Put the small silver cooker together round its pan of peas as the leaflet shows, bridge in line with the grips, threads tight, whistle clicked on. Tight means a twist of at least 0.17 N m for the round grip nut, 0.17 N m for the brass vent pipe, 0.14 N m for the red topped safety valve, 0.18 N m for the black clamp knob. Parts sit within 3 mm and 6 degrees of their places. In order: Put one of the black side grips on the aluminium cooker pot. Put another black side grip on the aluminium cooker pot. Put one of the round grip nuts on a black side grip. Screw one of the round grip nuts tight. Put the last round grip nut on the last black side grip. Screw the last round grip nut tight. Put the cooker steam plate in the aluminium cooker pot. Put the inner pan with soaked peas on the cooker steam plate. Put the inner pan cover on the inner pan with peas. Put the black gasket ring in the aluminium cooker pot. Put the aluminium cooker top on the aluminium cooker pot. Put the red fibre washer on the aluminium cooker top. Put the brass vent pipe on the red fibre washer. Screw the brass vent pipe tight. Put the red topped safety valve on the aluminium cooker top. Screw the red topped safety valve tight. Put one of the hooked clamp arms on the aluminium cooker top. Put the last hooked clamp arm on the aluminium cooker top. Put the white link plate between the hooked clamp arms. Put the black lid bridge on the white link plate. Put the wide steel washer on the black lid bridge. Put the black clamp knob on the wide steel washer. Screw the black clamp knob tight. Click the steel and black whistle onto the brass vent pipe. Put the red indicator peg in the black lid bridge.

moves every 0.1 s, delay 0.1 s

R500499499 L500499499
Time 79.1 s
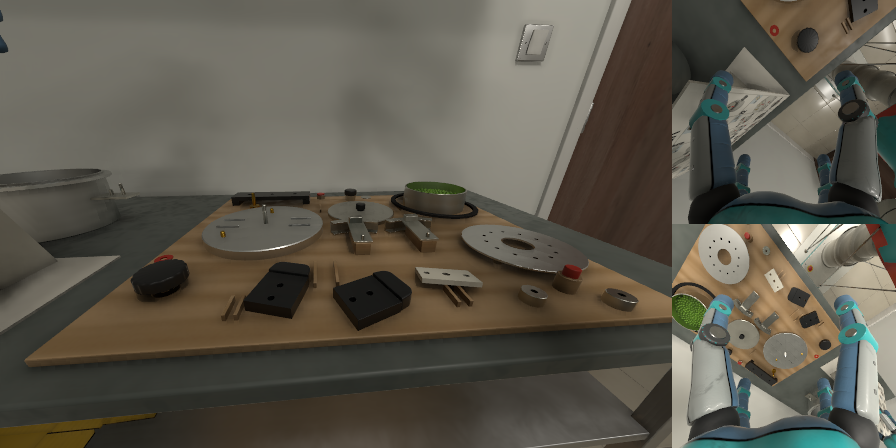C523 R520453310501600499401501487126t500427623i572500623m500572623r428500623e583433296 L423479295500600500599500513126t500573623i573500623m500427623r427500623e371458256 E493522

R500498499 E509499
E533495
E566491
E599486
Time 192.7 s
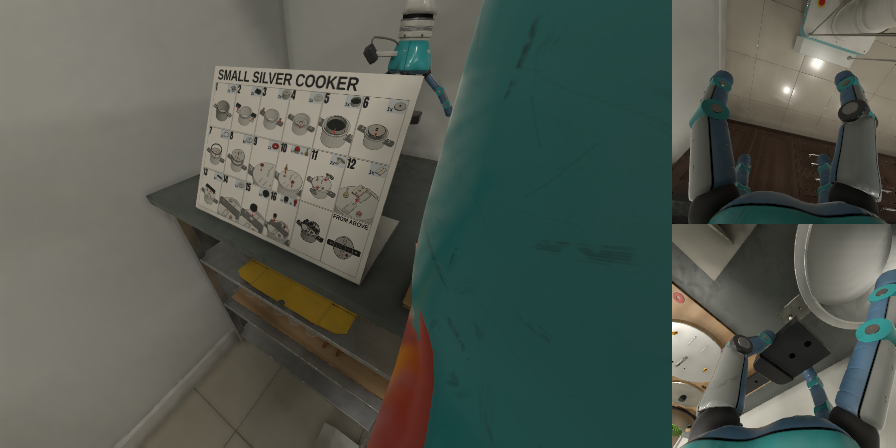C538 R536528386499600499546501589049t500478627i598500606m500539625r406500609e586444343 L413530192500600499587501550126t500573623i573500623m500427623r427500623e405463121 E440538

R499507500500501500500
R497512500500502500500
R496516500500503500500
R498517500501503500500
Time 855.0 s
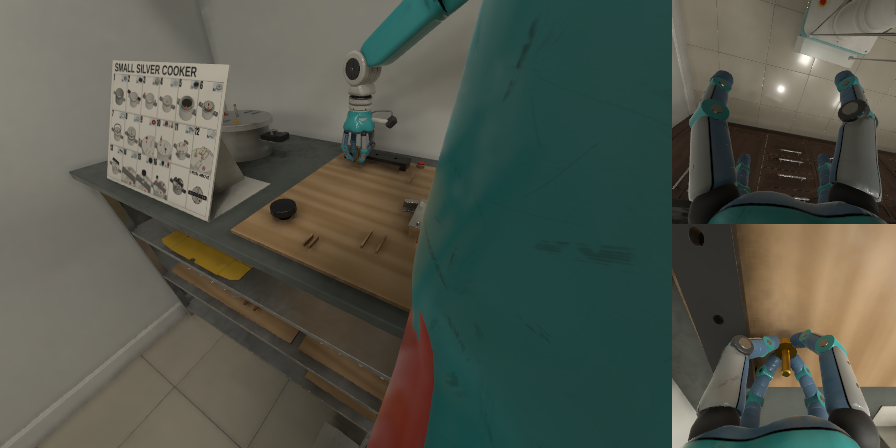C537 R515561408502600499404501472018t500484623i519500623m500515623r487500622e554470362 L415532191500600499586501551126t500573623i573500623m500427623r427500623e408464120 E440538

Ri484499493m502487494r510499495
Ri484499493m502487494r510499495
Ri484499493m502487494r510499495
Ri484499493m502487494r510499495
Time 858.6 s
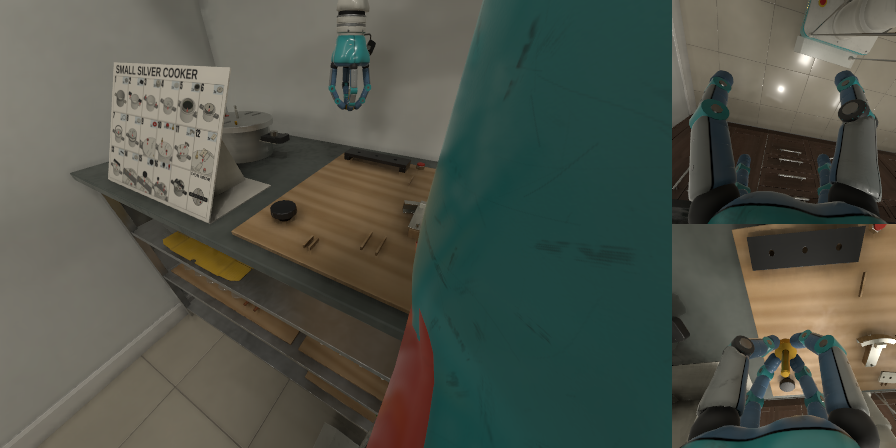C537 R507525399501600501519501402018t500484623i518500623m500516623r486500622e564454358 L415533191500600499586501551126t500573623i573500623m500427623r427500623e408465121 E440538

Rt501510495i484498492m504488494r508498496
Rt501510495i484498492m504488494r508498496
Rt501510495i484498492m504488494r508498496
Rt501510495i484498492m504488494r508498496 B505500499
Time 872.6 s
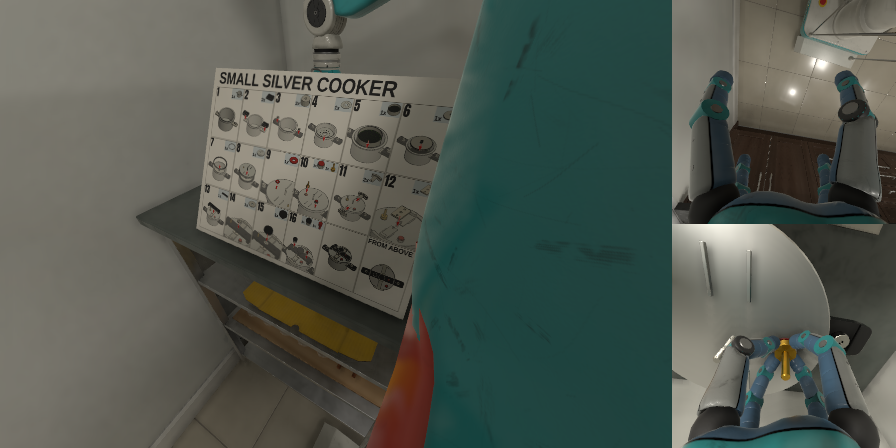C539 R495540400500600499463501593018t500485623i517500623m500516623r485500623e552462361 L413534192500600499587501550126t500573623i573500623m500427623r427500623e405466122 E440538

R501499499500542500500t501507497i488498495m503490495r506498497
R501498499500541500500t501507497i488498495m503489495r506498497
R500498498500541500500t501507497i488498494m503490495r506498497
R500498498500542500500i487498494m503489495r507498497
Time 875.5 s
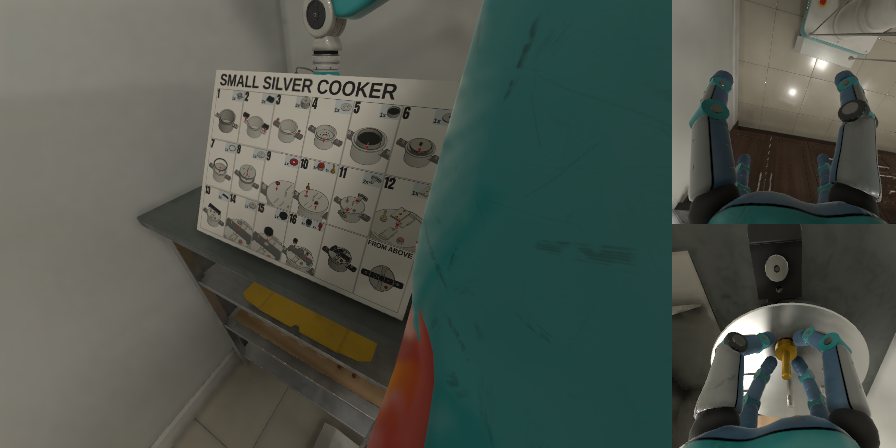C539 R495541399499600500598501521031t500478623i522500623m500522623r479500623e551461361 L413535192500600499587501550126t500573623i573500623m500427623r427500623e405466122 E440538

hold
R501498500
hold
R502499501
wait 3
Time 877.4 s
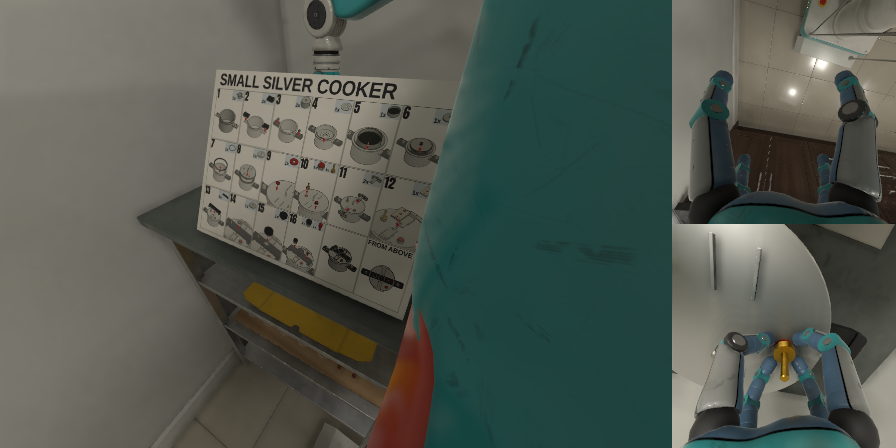C539 R495541399500600498438501579031t500478623i522500623m500522623r479500623e552463361 L413535192500600499587501550126t500573623i573500623m500427623r427500623e405466122 E440538

R501498499500447500500
R501498500500446500500e499499500
R501498500500447500500
R501497500500447501500
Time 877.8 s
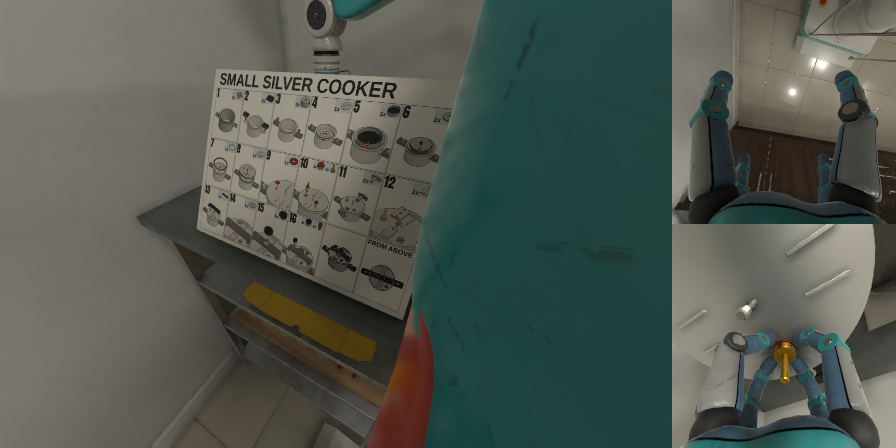C539 R495541399501600499401501511031t500478623i522500623m500522623r479500623e552463361 L413535192500600499587501550126t500573623i573500623m500427623r427500623e405466122 E440538

R501498500500447500500
R501498500500446500500
R501498500500446500500
R500498500500447500500e499499500
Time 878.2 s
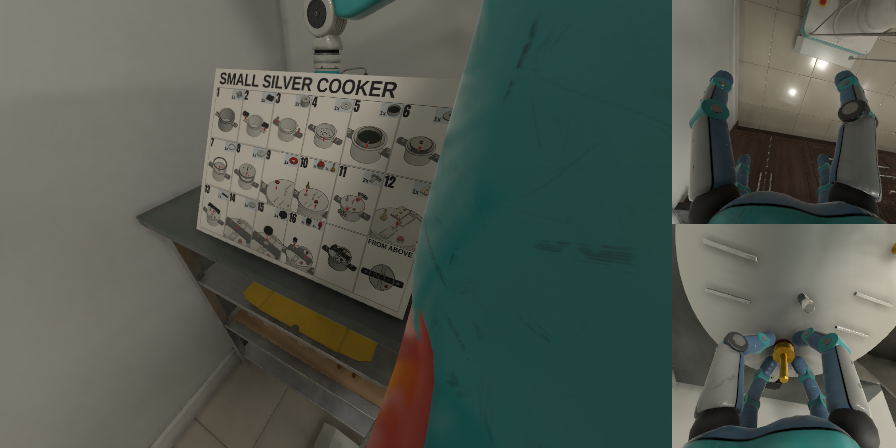C539 R495541399501600499423501436031t500478623i522500623m500522623r479500623e552464361 L413534192500600499587501550126t500573623i573500623m500427623r427500623e405466122 E440538

R500498500500447500500
R500498499500447501500
R501499499500447501500
R501498499500450500500
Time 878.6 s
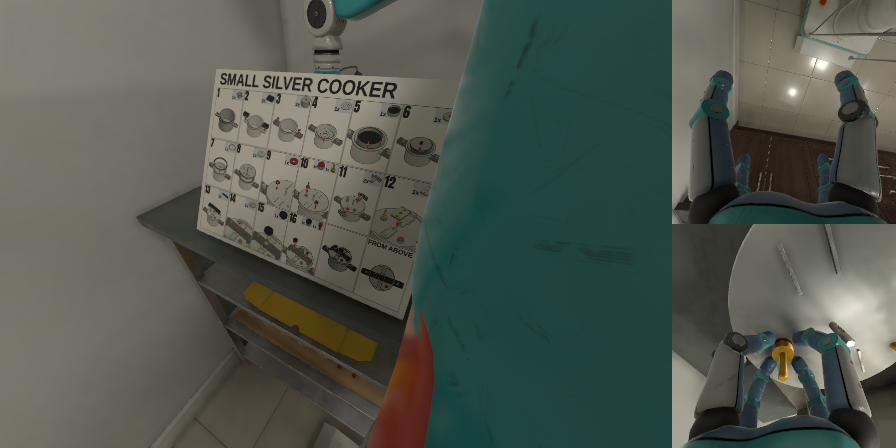C539 R495541399501600500492500400031t500478623i522500623m500522623r479500623e553464361 L413535192500600499587501550126t500573623i573500623m500427623r427500623e405466122 E440538

R501498499500468500500
hold
hold
hold
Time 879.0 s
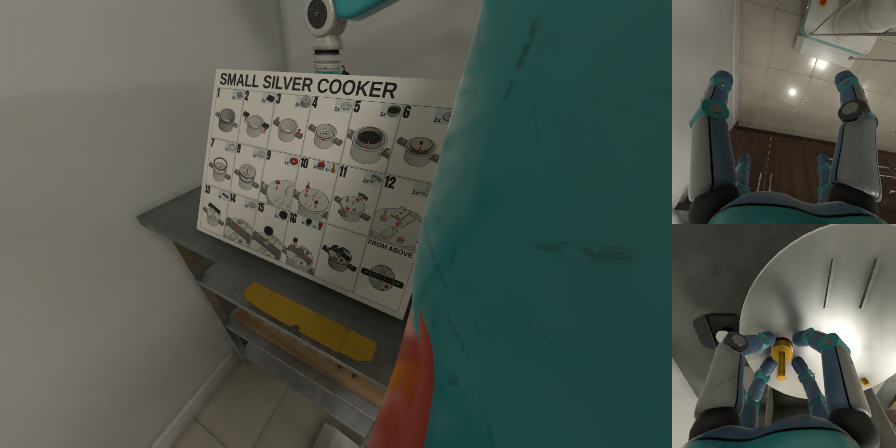C539 R496541399500600501530500405031t500478623i522500623m500522623r479500623e553465361 L413535192500600499587501550126t500573623i573500623m500427623r427500623e405466122 E440538

Rt500506500i495500500m500494500r504500501
R500498500
Rt500506500i494500500m500494500r505500500
Rt500500499i494500500m500494500r501500500
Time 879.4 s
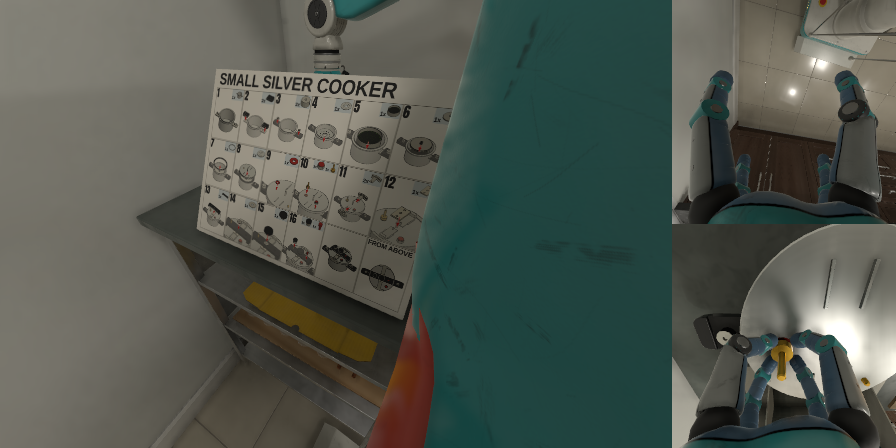C539 R495541399500600501529501404023t500482624i518500623m500518624r481500624e553465361 L413535192500600499587501550126t500573623i573500623m500427623r427500623e405466122 E440538

Rt500500499i494500499m500494499r501500499
Rt500502499i498500499m500498499r502500499
Rt500507498i495500497m500494497r508500497
Rt500510496i490500494m500489494r513500494
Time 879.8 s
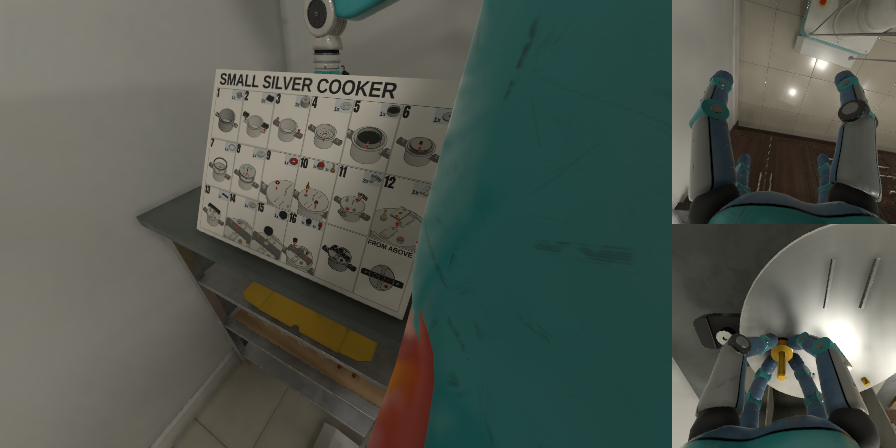C539 R495541399501600501529500404021t500482624i515500624m500516624r481500624e553465361 L413535192500600499587501550126t500573623i573500623m500427623r427500623e405466122 E440538

Rt500512495i486500493m500486493r516500493
Rt500511495m500486492
Ri487500494m500486493
hold
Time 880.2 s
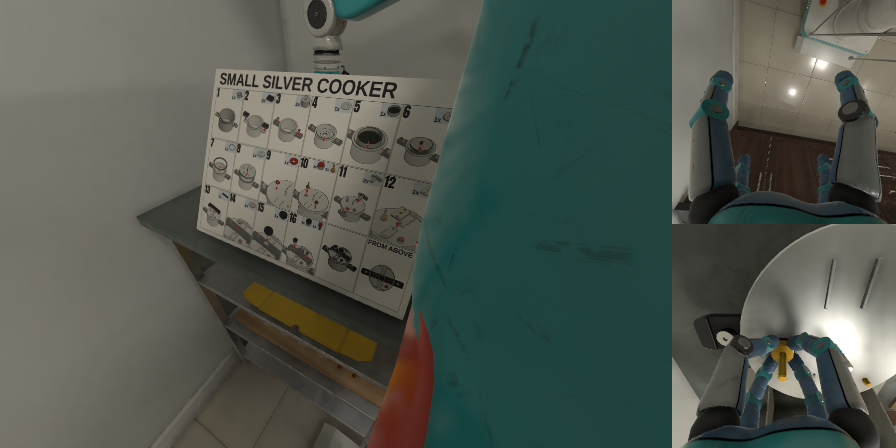C539 R495541399500600501529500404018t500484623i514500623m500515623r483500623e553465361 L413535192500600499587501550126t500573623i573500623m500427623r427500623e405466122 E440538

hold
R501497499500508500500
R501497499500518500500
R500498500500529500500e497496500
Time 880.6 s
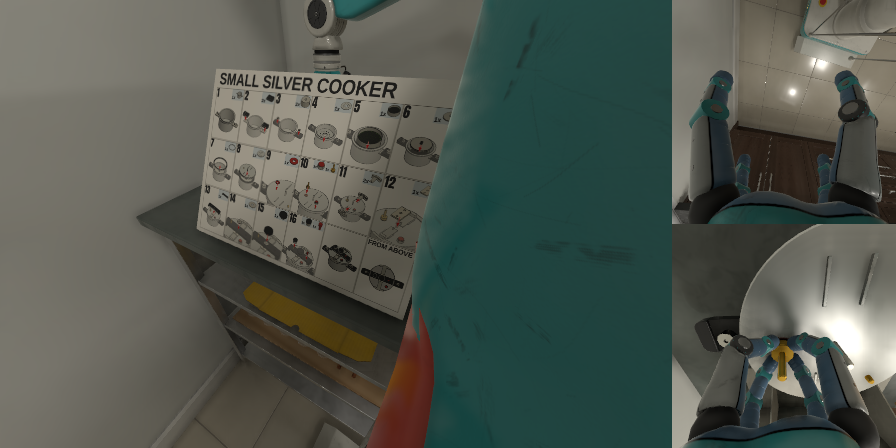C539 R495541399501600501521500402018t500484623i514500623m500515623r483500623e553465361 L413535192500600499587501550126t500573623i573500623m500427623r427500623e405466122 E440538

R500498500500537500500
R500497500500541500500
R500498500500541500500
R500498500500541500500
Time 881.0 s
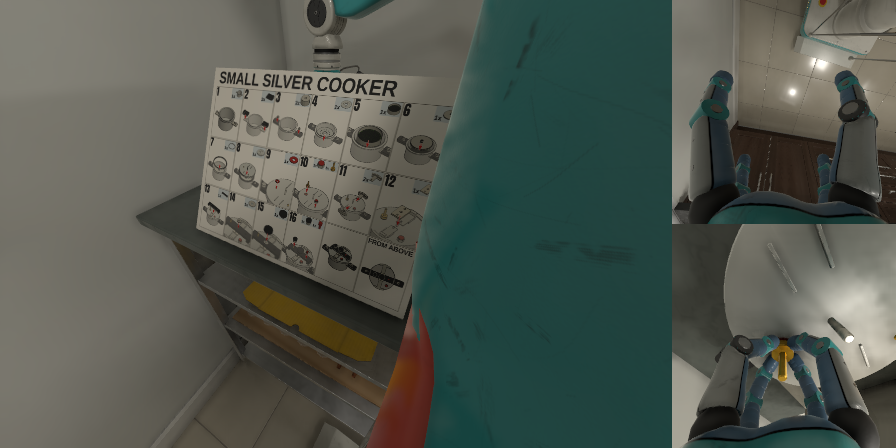C539 R495540399501600500467500406018t500484623i514500623m500515623r483500623e553463361 L413534192500600499587501550126t500573623i573500623m500427623r427500623e405466122 E440538

R500498500500541499500
R500498500500541499500
R500498500500542500500
R501498500501541500500e499496500
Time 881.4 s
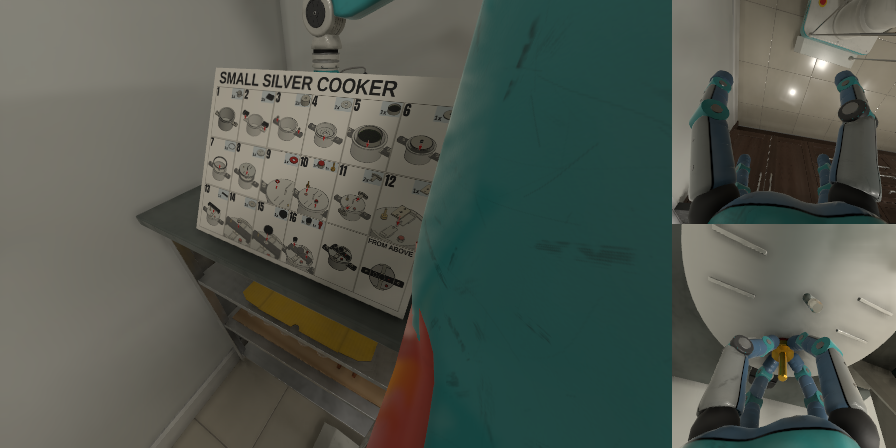C539 R495540399502600499418501442018t500484623i515500623m500515623r483500623e552464361 L413534192500600499587501550126t500573623i573500623m500427623r427500623e405466122 E440538

R501498500500541500500
R501498500500542500500
R501498500500542500500
R500498500500541500500
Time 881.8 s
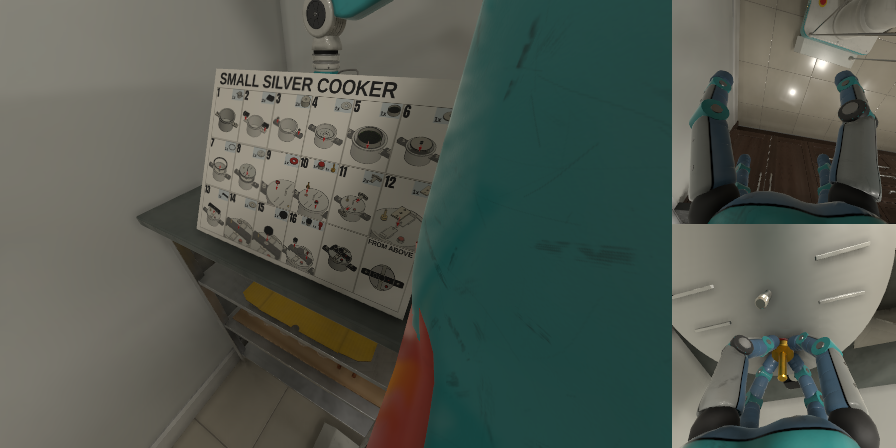C539 R494541399501600499400501501018t500484623i514500623m500515623r483500623e552463361 L413534192500600499587501550126t500573623i573500623m500427623r427500623e405466122 E440538

R500498499500541500500
R500498499500541500500
R500498499500541500500e498497500
R500498499500541500500
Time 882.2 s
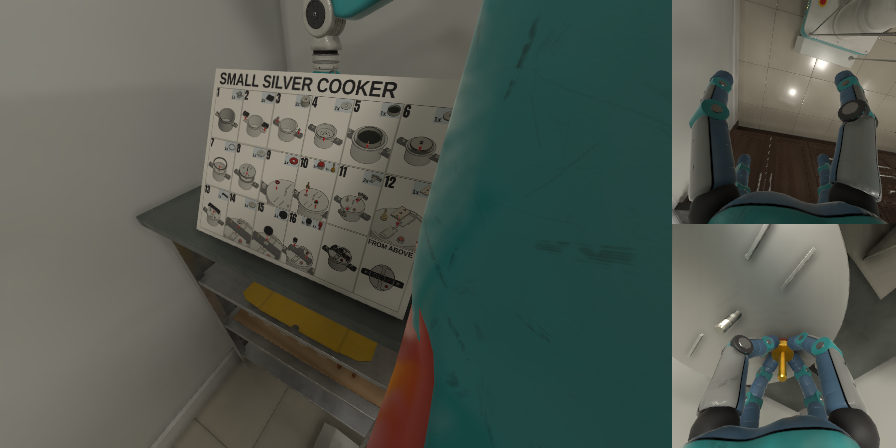C539 R494541400500600499419501558018t500484623i514500623m500515623r483500623e552463361 L413534192500600499587501550126t500573623i573500623m500427623r427500623e405466122 E440538

R500498499500541500500
R501498499500541500500
R500498499500541500500
R500498499500541500500
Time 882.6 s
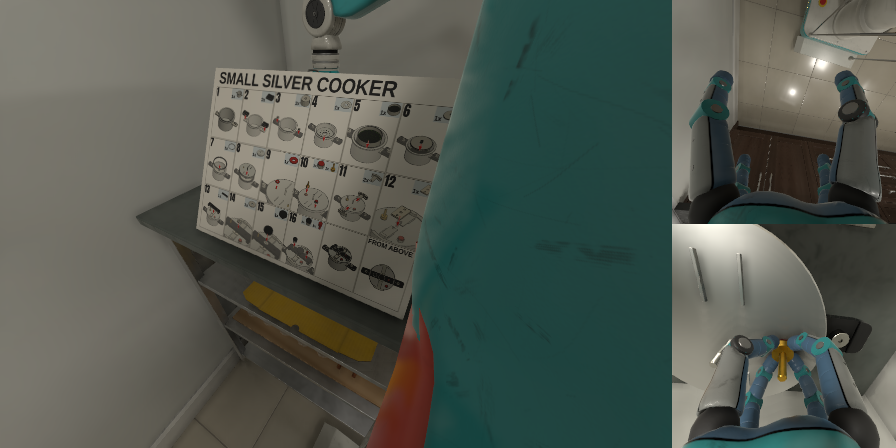C539 R495541400500600499468501595018t500484623i514500623m500515623r483500623e551462361 L413534192500600499587501550126t500573623i573500623m500427623r427500623e405466122 E440538

R500498500500541500500e498497500
R500498500500541500500
R500498500500541500500
R501497500500542500500
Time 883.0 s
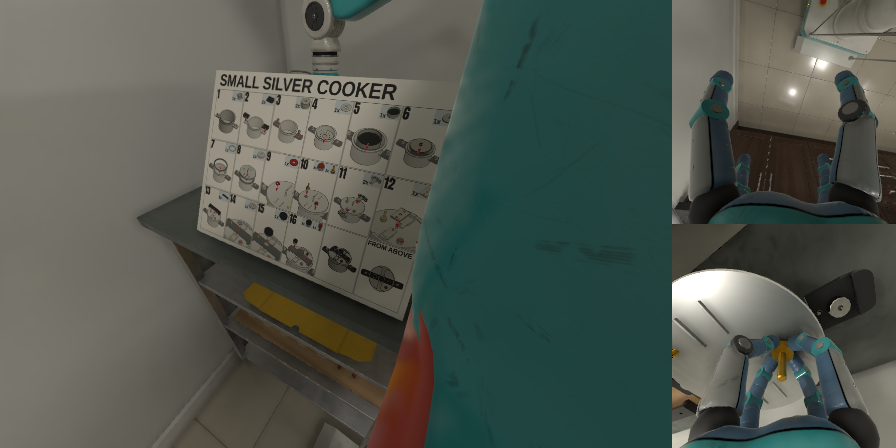C539 R495542400500600499528501596018t500484623i514500623m500515623r483500623e550463361 L413535192500600499587501550126t500573623i573500623m500427623r427500623e405466122 E440538

R501497499500541500500
R501498499501541500500
R501498499501541500500e500496499
R501497499500541500500
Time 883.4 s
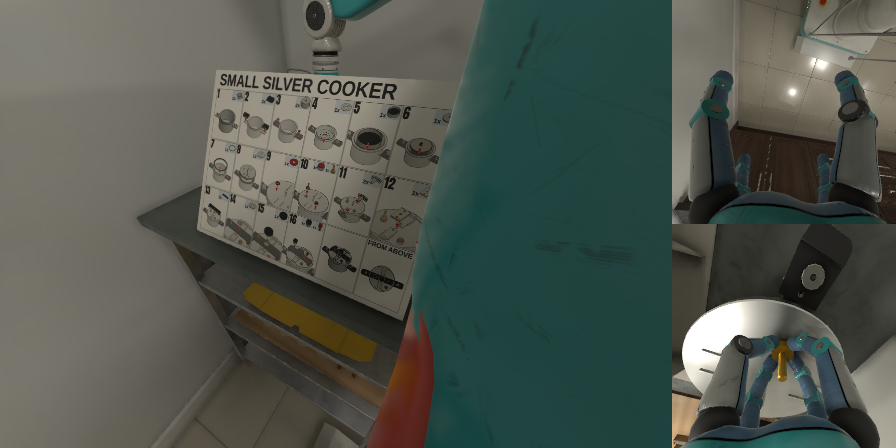C539 R495541400499600500579501561018t500484623i514500623m500515623r483500623e551462361 L413535192500600499587501550126t500573623i573500623m500427623r427500623e405466122 E440538

R500497499500538500500
R500498499500524500500i487499493r513499493
R500497499500509500500
hold
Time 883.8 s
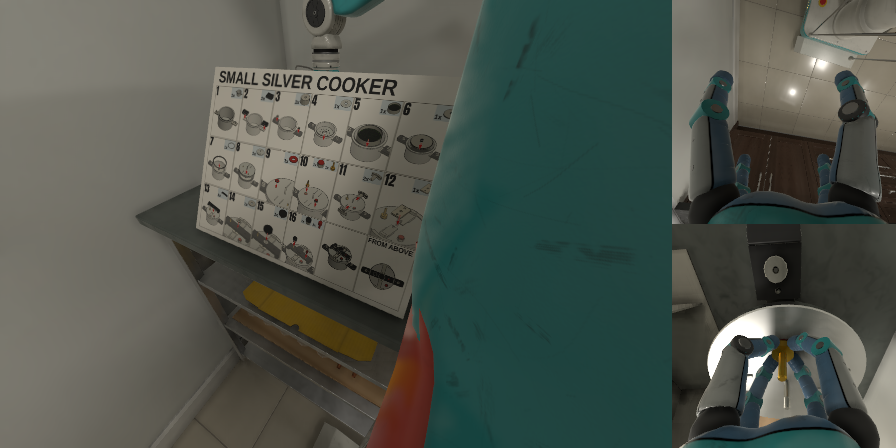C539 R495540399499600500598501522018t500484623i514500623m500515623r483500623e550460361 L413534192499600499587501550126t500573623i573500623m500427623r427500623e405465122 E440538

hold
hold
hold
hold
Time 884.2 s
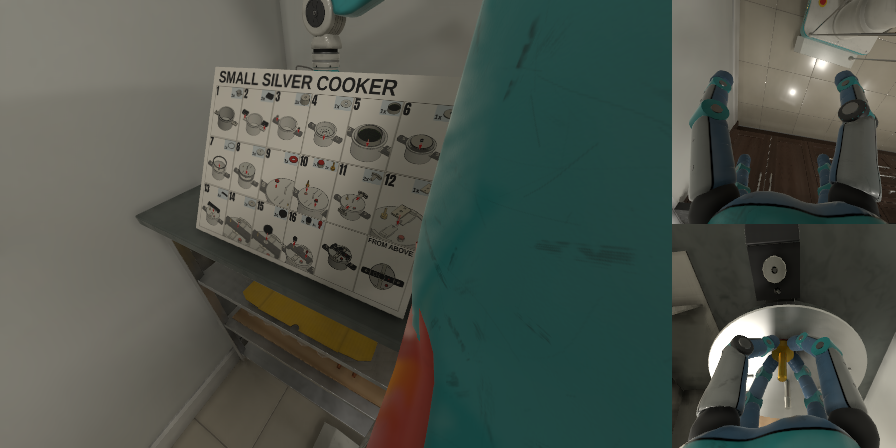C539 R495540399500600500598500521018t500484623i514500623m500515623r483500623e550460361 L413534192500600499587501550126t500573623i573500623m500427623r427500623e405465122 E440538

hold
hold
Rt500508497i489499495m500489495r511499495
Rt500503499i496500498m500496498r504500498
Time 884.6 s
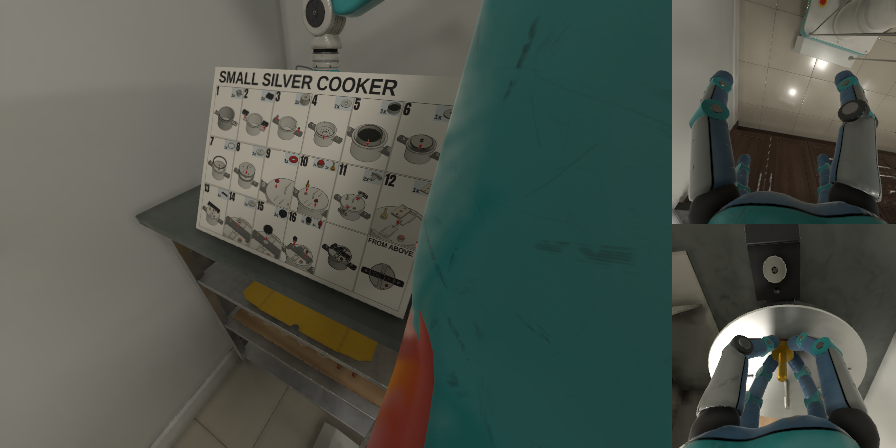C539 R495540399500600500598500521018t500484623i514500623m500515623r483500623e550460361 L413534192500600499587501550126t500573623i573500623m500427623r427500623e405466122 E440538

Rt500499500i501500500m500501500r499500500
Rt500498500i502500500m500502500r498500500
Rt500497500i503500500m500503500r497500500
R501498500t500496500i504500500m500503500r496500500
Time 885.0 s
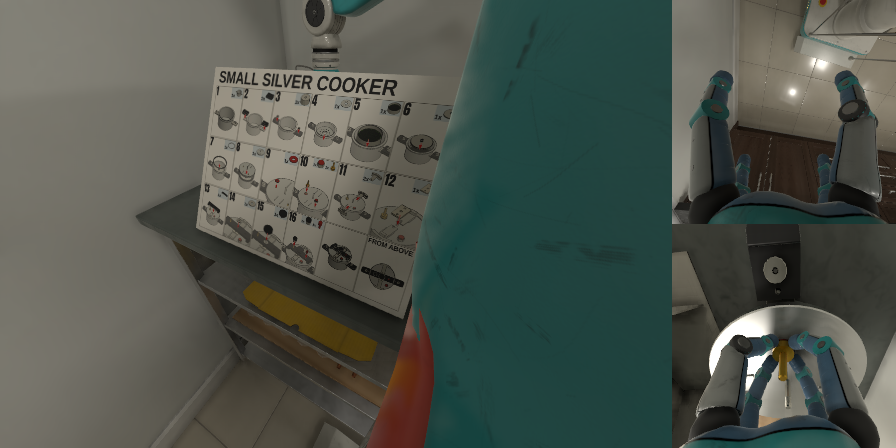C539 R495540399499600500598501521022t500482624i517500623m500518624r481500623e550460361 L413534192500600499587501550126t500573623i573500623m500427623r427500623e405466122 E440538

Rm500503500
Ri504500500m500503500r499500500
hold
hold
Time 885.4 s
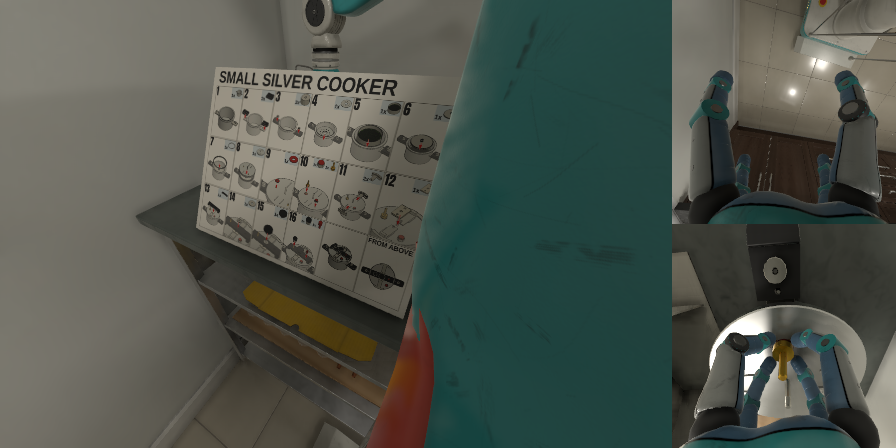C539 R495540399499600500598501521029t500479624i520500623m500521624r478500623e550460361 L413534192500600499587501550126t500573623i573500623m500427623r427500623e405466122 E440538

hold
hold
R500499499
hold
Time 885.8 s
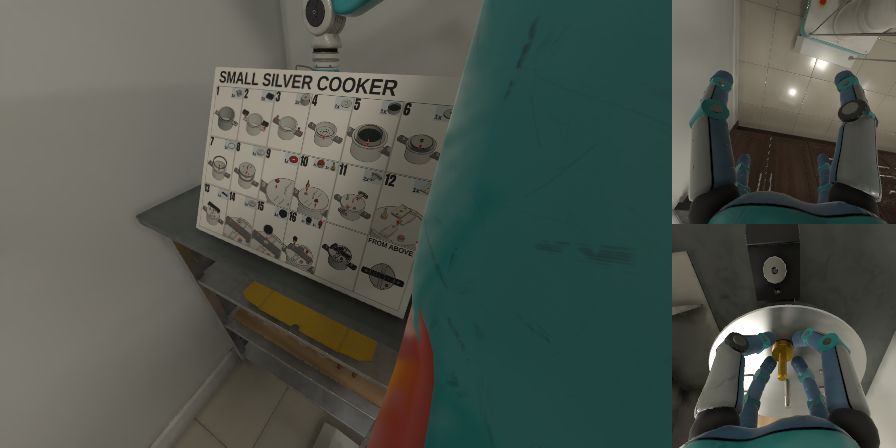C539 R495540399499600500598501521030t500479624i522500623m500522624r479500623e550460361 L413534192500600499587501550126t500573623i573500623m500427623r427500623e405466122 E440538

R501498499
hold
hold
hold
R500498500500478501500
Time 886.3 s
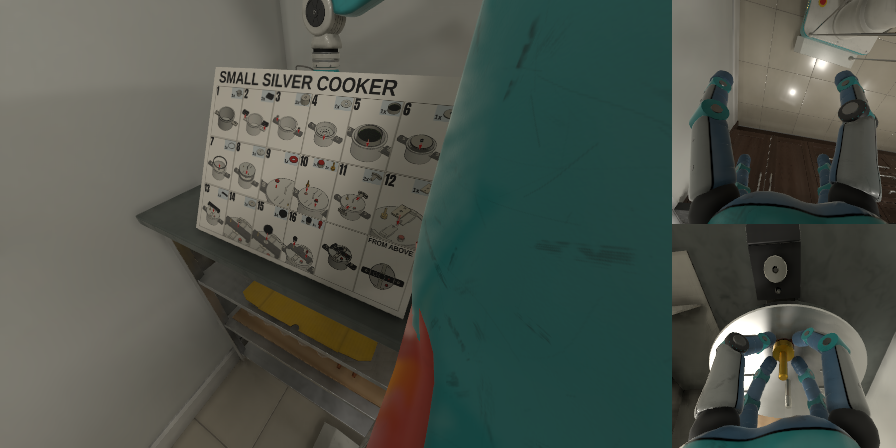C539 R495540399499600500598501521030t500479624i522500623m500522624r479500623e551460361 L413534192500600499587501550126t500573623i573500623m500427623r427500623e405466122 E440538

R500498500500456501500
R501498500500448500500
R501498500500447500500e499499500
R500499500500446500500
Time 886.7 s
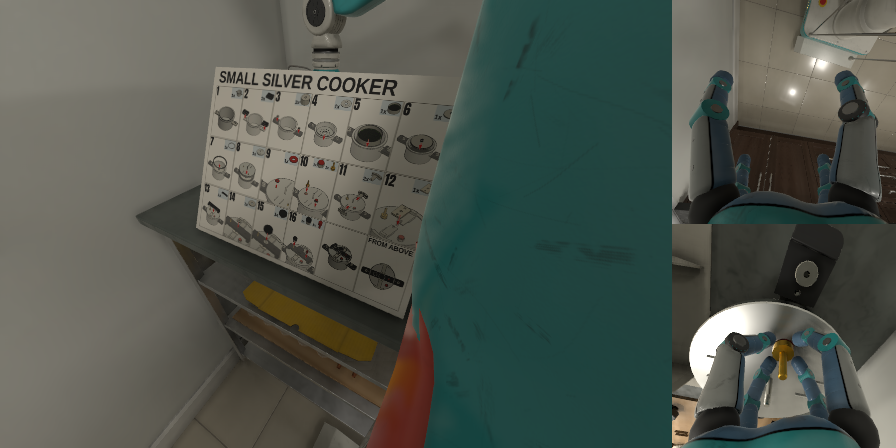C539 R495540400499600499574501567030t500479624i522500623m500522624r479500623e551461361 L413534192500600499587501550126t500573623i573500623m500427623r427500623e405466122 E440538

R500498500500446500500
R501499500500447500500
R501498500500447501500
R500498500500447501500
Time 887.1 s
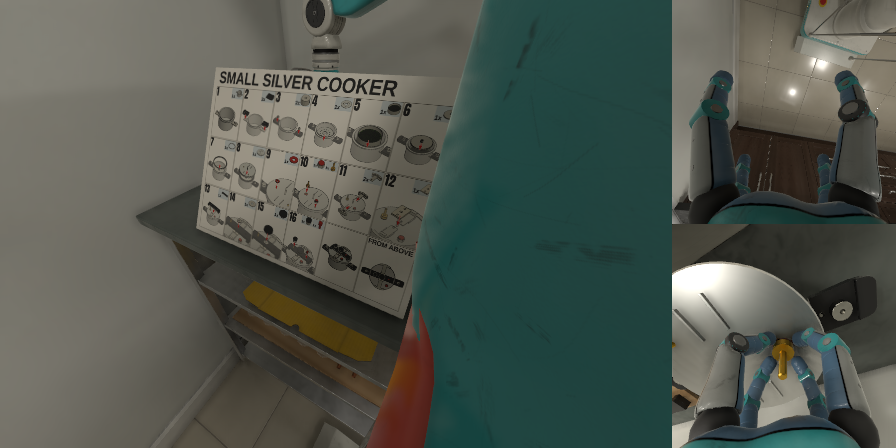C539 R495540400500600499504501600030t500479624i522500623m500522624r479500623e551462361 L413534192500600499587501550126t500573623i573500623m500427623r427500623e405466122 E440538

R500499500500447500500e499499500
R501499499500447500500
R501498499500446500500
R501499499500446500500
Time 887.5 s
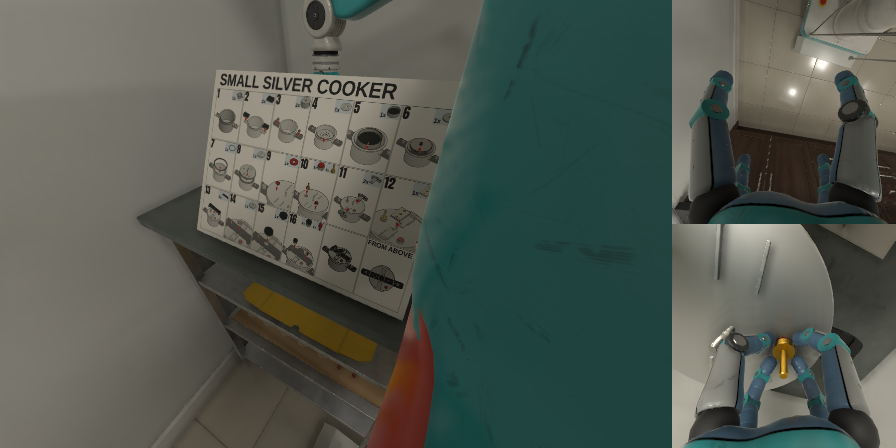C539 R494541400500600499431501572030t500479624i522500623m500522624r479500623e551463361 L413535192499600499587501550126t500573623i573500623m500427623r427500623e405466122 E440538

R500498499500447500500
R500498500500447500500
R501498500500447500500e499499500
R501498500500447500500
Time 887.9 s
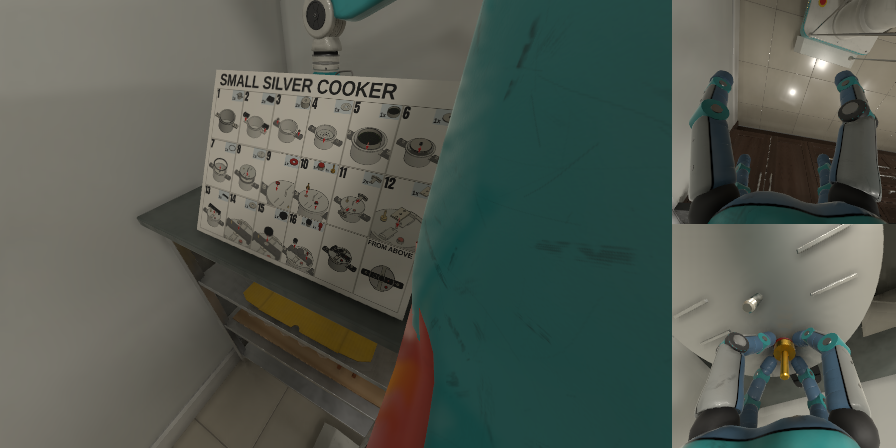C539 R494541399501600499400501491030t500479624i522500623m500522624r479500623e552464361 L413535192500600499587501550126t500573623i573500623m500427623r427500623e405466122 E440538

R501498499500447500500
R501499499500446500500
R500499499500447500500
R500498500500447500500
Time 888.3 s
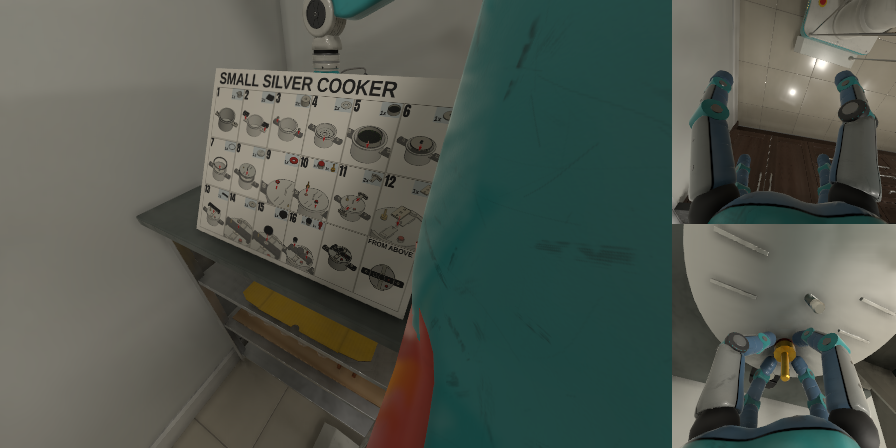C539 R495541399501600500430501429030t500479624i522500623m500522624r479500623e552464361 L413534192500600499587501550126t500573623i573500623m500427623r427500623e405466122 E440538

R501497500500447500500e500499500
R501498500500446501500
R501498500500450501500
R501498500500469500500
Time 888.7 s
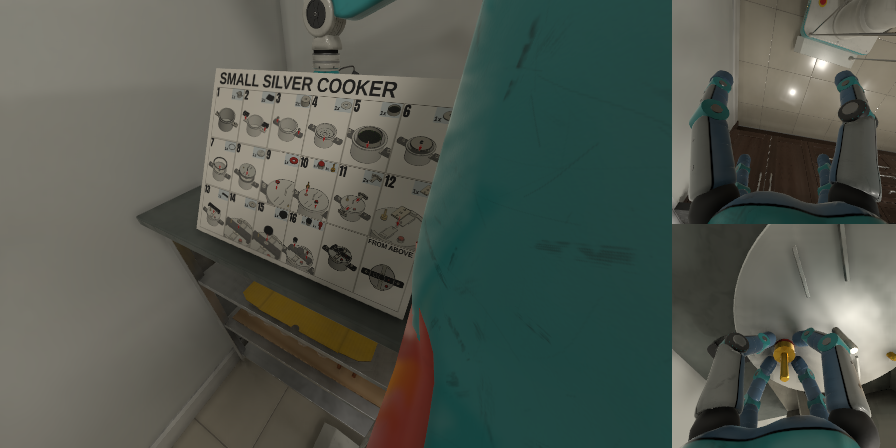C539 R495541399501600501503501400030t500479624i522500623m500522624r479500623e552464361 L413534192500600499587501550126t500573623i573500623m500427623r427500623e405466122 E440538

hold
R500498499500498500500
hold
hold
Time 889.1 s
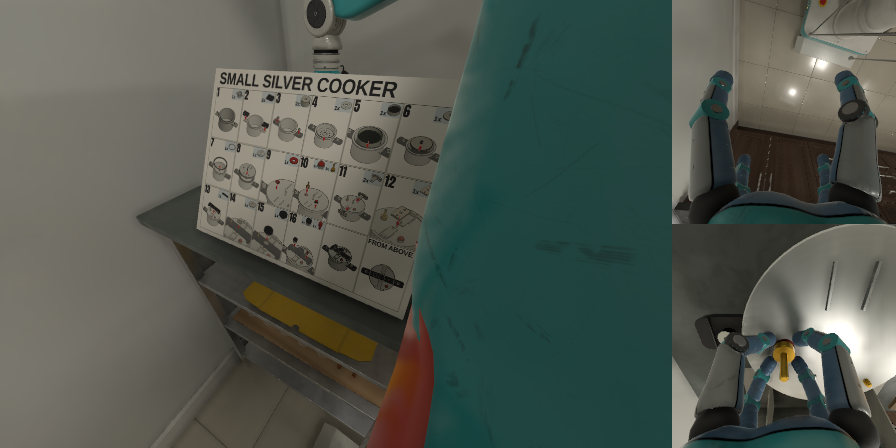C539 R495541399501600501530501405030t500479624i522500623m500522624r479500623e553465361 L413534192500600499587501550126t500573623i573500623m500427623r427500623e405466122 E440538

Rt500505500i495500500m500494500r505500500
Rt500506500
Rt500506500i494500500m500493500r506500500
Rt500506499i494500499m500495499r506500499
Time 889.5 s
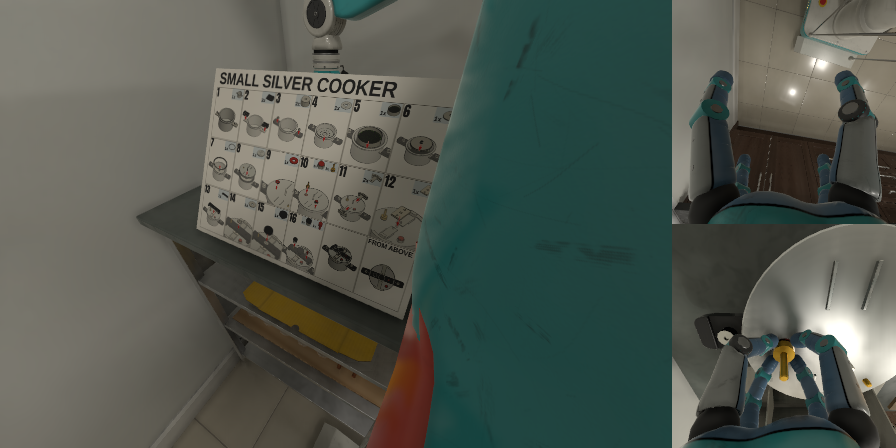C539 R495541399500600501530501405021t500483624i518500624m500518624r482500624e553465361 L413534192500600499587501550126t500573623i573500623m500427623r427500623e405466122 E440538

Rt500501500i494500500m500498499r501500500
Rt500504498i496500498m500493497r505500498
R501499500t500507496i492500495m500488494r510500495
Rt500509496i490500494m500486494r512500494
Rt500508496m500487494
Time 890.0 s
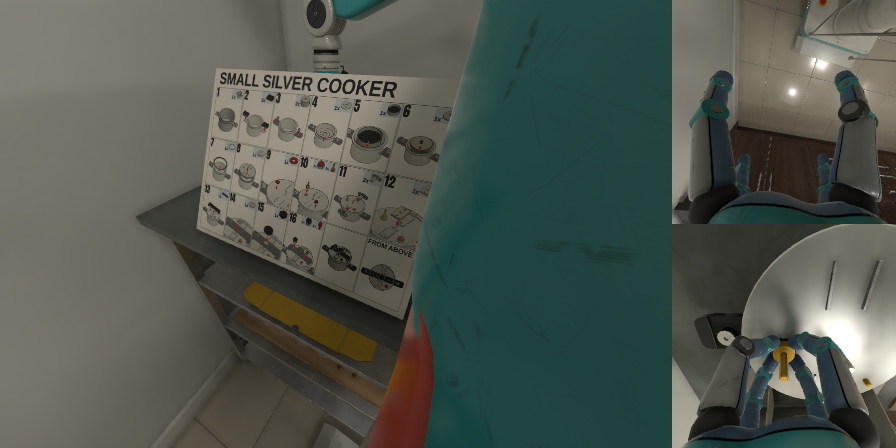C539 R495541399501600501530501405019t500485623i516500623m500517624r483500624e553465361 L413534192500600499587501550126t500573623i573500623m500427623r427500623e405466122 E440538

Ri491500496
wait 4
R501498500500507500500
R501498500500515500500
R501498500500522500500
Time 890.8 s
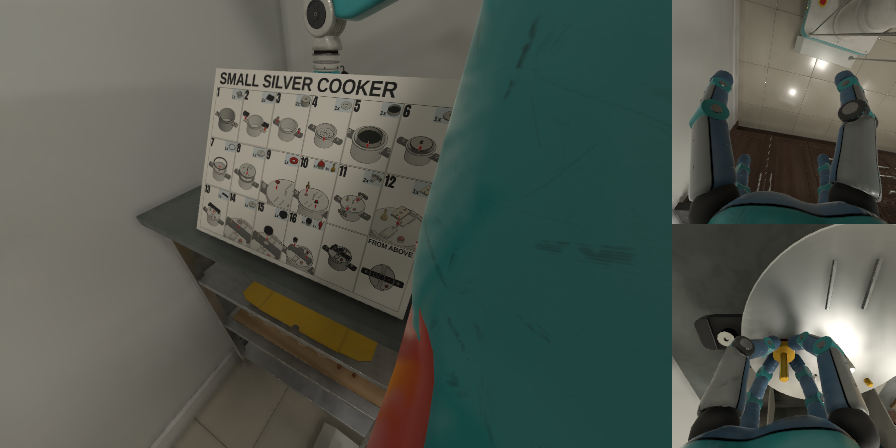C539 R495541399501600501526501403018t500485623i515500623m500517624r483500623e553465361 L413534192500600499587501550126t500573623i573500623m500427623r427500623e405466122 E440538

R501498500500528500500
R501498500500531500500e498496500
R501497500500531500500
R501497500500531500500
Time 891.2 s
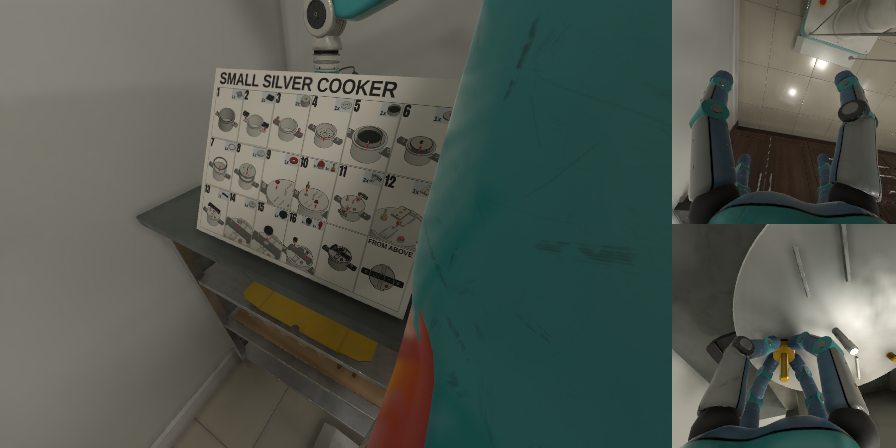C539 R495541399501600500487500401018t500485623i515500623m500517624r484500623e552464361 L413534192500600499587501550126t500573623i573500623m500427623r427500623e405466122 E440538

R500497499500531500500i490500495m499486493r512500494
R500497499500531500500
R499497499500531500500t500507497i491501496m499488495r511501496
R500497499500531500500m499488495
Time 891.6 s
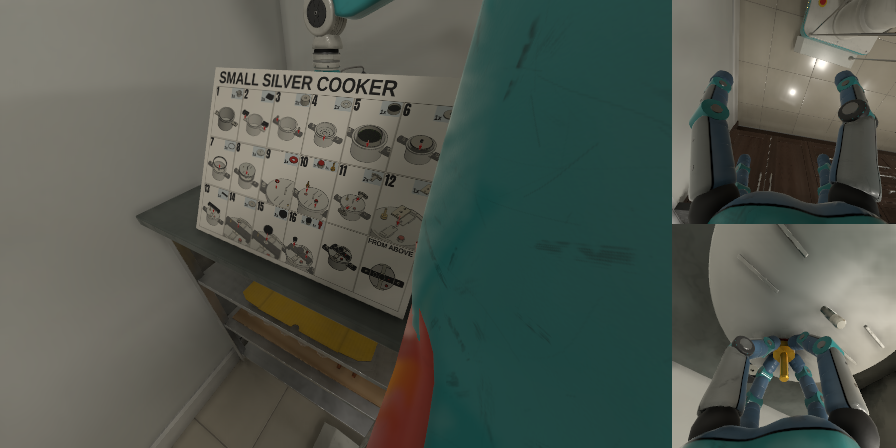C539 R495540399501600500444500417018t500485623i515500623m500516624r484500623e552463361 L413534192500600499587501550126t500573623i573500623m500427623r427500623e405466122 E440538

R500497499500531500500m499488495
R501497499500531500500m499488495
R501497498500531500500
R501497499500531499500
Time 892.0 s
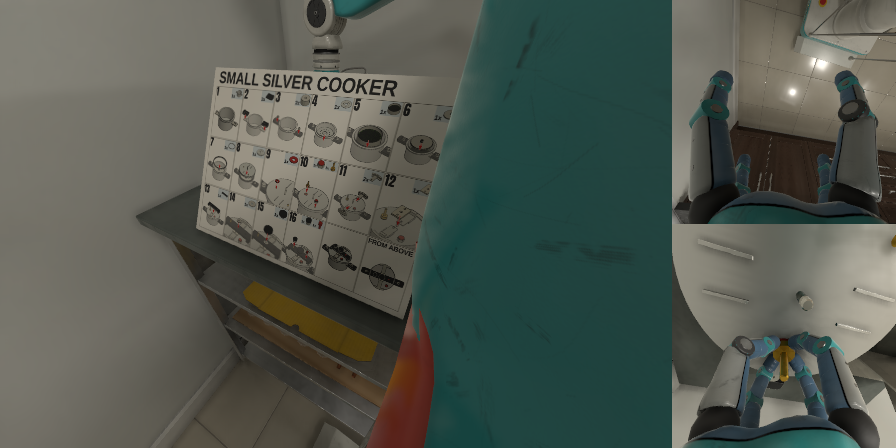C539 R495540399501600499413500452019t500485623i516500623m500516624r484500624e552464361 L413534192500600499587501550126t500573623i573500623m500427623r427500623e405466122 E440538

R501497499500531499500e498496500
R500497499500531500500
R500497499500531500500
R500497499500531500500
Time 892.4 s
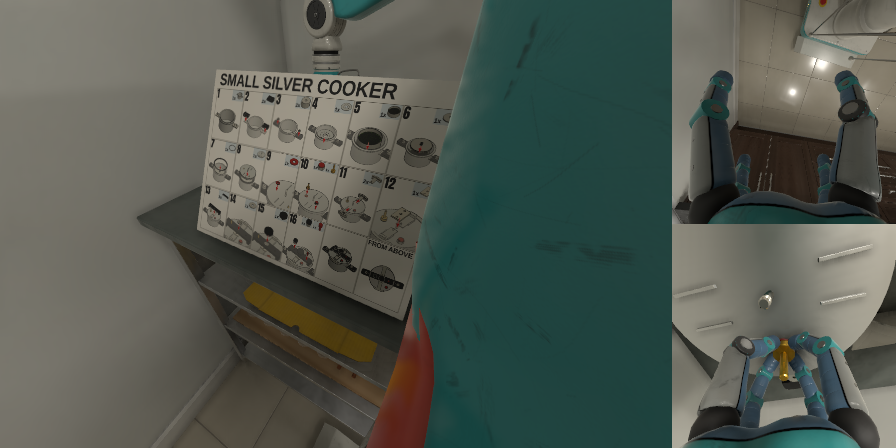C539 R495541399501600499400501496018t500485624i516500623m500516624r484500624e552463361 L413535192499600499587501550126t500573623i573500623m500427623r427500623e405466122 E440538

R500497499500531500500
R500497499500530500500
R500497499500531500500t500508496m499488494r511500494
R500497499500531500500
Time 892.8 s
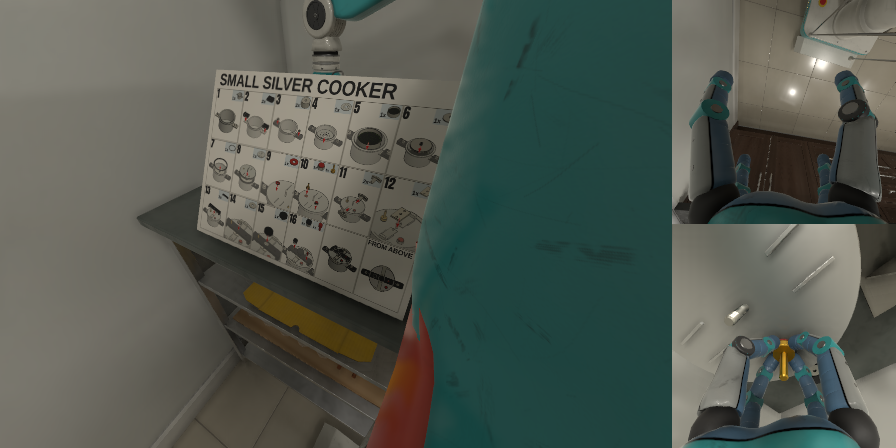C539 R494541399501600498409501541018t500485624i516500623m500516624r484500624e552464361 L413535192500600499587501550126t500573623i573500623m500427623r427500623e405466122 E440538

R500497499500531500500i490500495m499487494r512500494
R500497499500531500500m499487494e498496500
R500497500500531500500t500509496m499487494
R500496500500531500500i490500495m499487494r513500494
